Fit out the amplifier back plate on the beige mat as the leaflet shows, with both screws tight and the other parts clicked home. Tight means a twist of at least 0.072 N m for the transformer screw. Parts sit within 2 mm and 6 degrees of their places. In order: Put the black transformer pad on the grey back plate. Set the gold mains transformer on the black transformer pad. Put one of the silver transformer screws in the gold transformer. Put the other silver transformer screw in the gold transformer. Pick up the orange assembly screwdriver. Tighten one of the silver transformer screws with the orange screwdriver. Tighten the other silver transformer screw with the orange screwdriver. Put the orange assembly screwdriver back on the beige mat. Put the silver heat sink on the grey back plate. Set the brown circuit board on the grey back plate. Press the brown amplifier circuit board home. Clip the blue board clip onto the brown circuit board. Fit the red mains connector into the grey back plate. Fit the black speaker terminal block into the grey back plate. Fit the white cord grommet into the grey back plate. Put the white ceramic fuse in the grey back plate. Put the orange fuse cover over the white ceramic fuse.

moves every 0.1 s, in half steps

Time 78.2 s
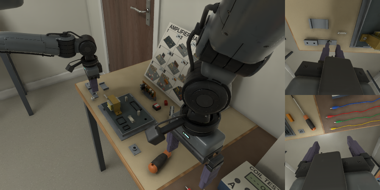C539 R527603313501600501556501417094e520479264 L445647440498600501545501411023e362571411

L492512507500474500500
L494520505500486500500
L497524503
L500516500
hold
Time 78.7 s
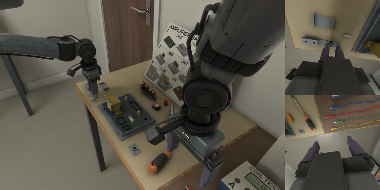C539 R527603313501600501556501417094e520479264 L444651441498600500555501417023e363572409

hold
hold
L501502502
L501506502
L500506500
L500506500
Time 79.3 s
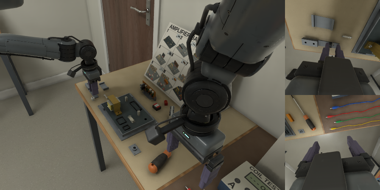C539 R527603313501600501556501417094e520479264 L444652441498600500555501417023e363572410

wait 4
L500500500500500500497
hold
L502502499
hold
L500500500
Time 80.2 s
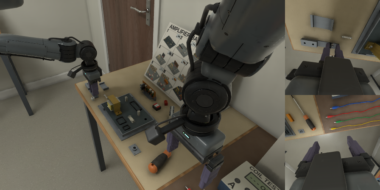C539 R527603313501600501556501417094e520479264 L444653441498600500555501417020e364572410

L498500501500500500497
hold
L500500500500500500497
hold
L500500500500500500497
